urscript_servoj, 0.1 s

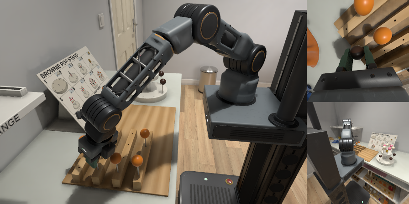R joints -44 56 71 -22 49 85, 525 370 105, 28 -13 -95, -45 -89 -1, 32. Torso joints 593. Base. Camera 295 760 539, 13 -85 -50, -99 -14 -1
servoj([-0.7636, 0.9701, 1.2353, -0.3921, 0.8600, 1.4759])
rq_move(167)
set_torso([0.593])
set_base([0.000, 0.000, 0.0000])

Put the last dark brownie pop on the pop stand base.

servoj([-0.7638, 0.9324, 1.2372, -0.3809, 0.8929, 1.4586])
rq_move(177)
set_base([0.000, 0.000, 0.0003])
